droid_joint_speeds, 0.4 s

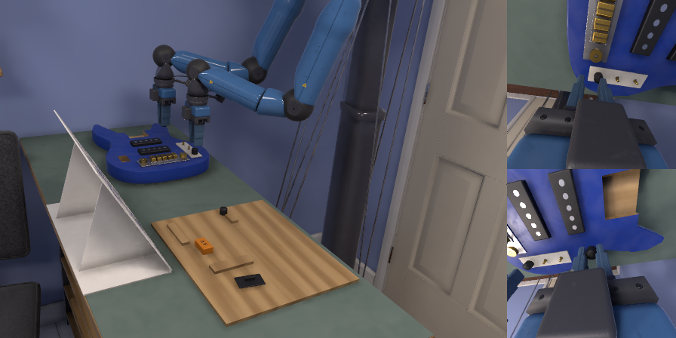R joints -7 17 88 0 -105 -13, 536 -161 112, 1 0 -100, 34 -94 0, 20. L joints -29 10 97 0 -106 47, 441 14 105, 0 0 -100, 31 -95 0, 27. Torso joints 819. Base. Camera 595 1481 652, -21 -89 -40, -98 20 7

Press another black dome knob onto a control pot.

[-0.36, -0.18, 0.25, -0.01, -0.07, 0.38, 0.91, 0.37, -0.24, 0.33, 0.00, -0.10, -0.51, 0.71, 0.000, 0.000, 0.000, 0.000]
